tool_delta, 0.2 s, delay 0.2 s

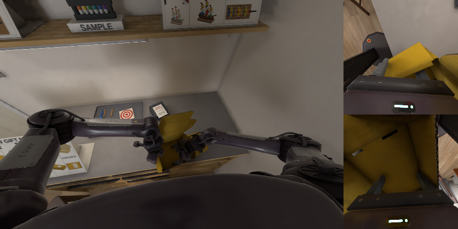R 15 727 207, -57 82 -6, 10 -1 -100, 89. L -89 676 187, -4 100 0, 25 1 97, 68. Base. Head -9 54. Camera 1589, 0 82 58, 100 0 0

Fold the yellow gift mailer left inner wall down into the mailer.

R501505501502500500501 L503505503500495462498 B500500500
